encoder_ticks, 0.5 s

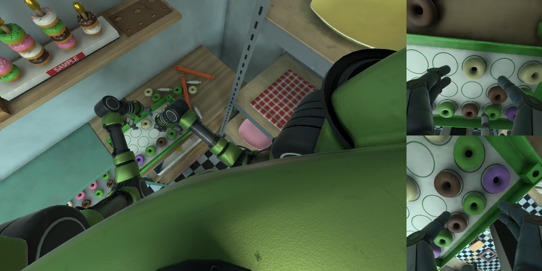R joints -30 -2 107 22 -72 145, 426 27 64, 0 0 -100, -43 -90 0, 85, tips 0 -52 145, 12 51 146, -12 51 147. L joints -1 8 96 37 -87 115, 536 144 64, 0 0 -100, 34 -94 0, 85, tips 0 52 145, 12 -50 147, -12 -50 147. Torso joints 690. Base. Camera 83 -20 848, 30 -12 -94, -37 -93 0
1703,2023,3268,2304,1231,3698,85,0,-52,145,12,51,146,-12,51,147,2033,2136,3136,2469,1058,3351,85,0,52,145,12,-50,147,-12,-50,147,690,0,0,2048

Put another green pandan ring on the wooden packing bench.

1704,2013,3205,2316,1305,3664,48,0,-31,145,12,31,146,-12,31,147,2033,2134,3065,2473,1116,3308,48,0,31,145,12,-31,147,-12,-31,147,690,0,0,2048
